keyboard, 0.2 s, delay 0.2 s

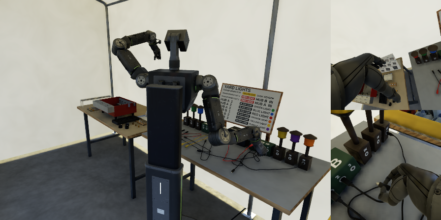R 628 695 1334, 8 83 55, 66 37 -65, 3, tips 15 25 91, 16 44 93, 6 37 53, -8 36 47, -18 35 43. L -66 105 1854, 0 100 0, -38 0 -93, 81, tips 13 10 103, 18 -89 104, 3 -90 105, -11 -90 102, -24 -88 86. Base. Camera 1570, 0 28 96, 100 0 0

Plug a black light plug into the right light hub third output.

R> d17 f5 w14 e2 j1 x3 thumb 1 3 -1 index 1 -2 -1 L> w1
